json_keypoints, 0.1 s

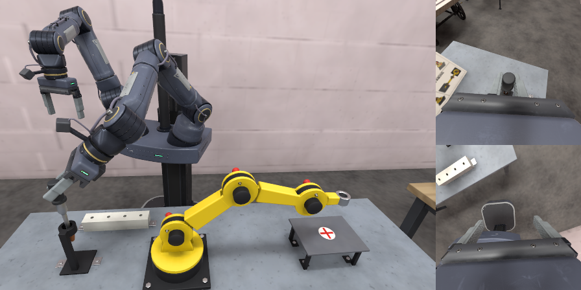R 381 -172 310, 0 0 -100, 0 -100 0, 110. L 680 61 249, 44 -63 -64, -82 -57 0, 23. Base. Camera 1002 503 593, -87 -18 -45, -23 97 5
{"right": {"points": [380.8, -172.4, 429.5, 380.6, -107.4, 309.5, 380.6, -237.4, 309.5]}, "left": {"points": [627.4, 136.5, 326.3, 662.6, 48.7, 249.5, 697.8, 73.3, 249.4]}, "base": [0.0, 0.0, 0.000]}

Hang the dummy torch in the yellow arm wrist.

{"right": {"points": [381.4, -172.4, 429.2, 381.0, -107.6, 309.1, 381.0, -237.6, 309.3]}, "left": {"points": [627.4, 137.0, 373.5, 671.4, 55.2, 296.9, 689.0, 67.5, 296.9]}}
